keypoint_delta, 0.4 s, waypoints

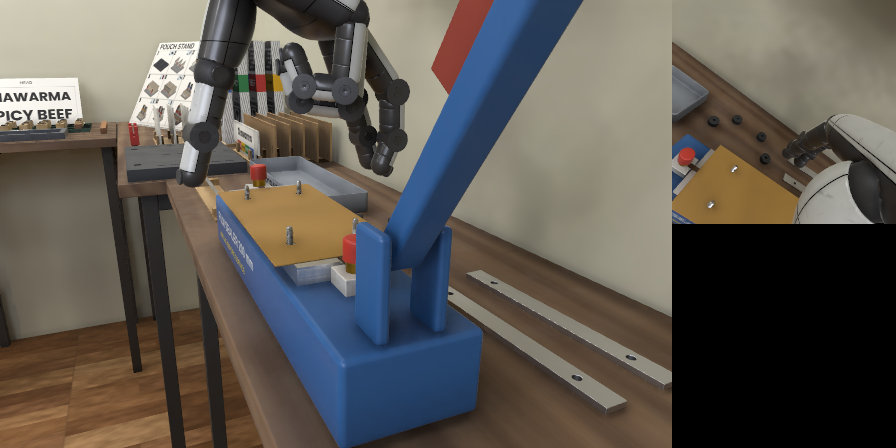R -39 80 432, 0 100 0, 92 0 38, 136, tips 22 -16 175, 34 149 177, 9 149 178, -14 57 94, -30 55 85. Base. Camera 205, 0 31 95, 100 0 0

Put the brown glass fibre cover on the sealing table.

R502505501511500504486500494t499511502i500490501m500492500r500500500l500501499 B500500500
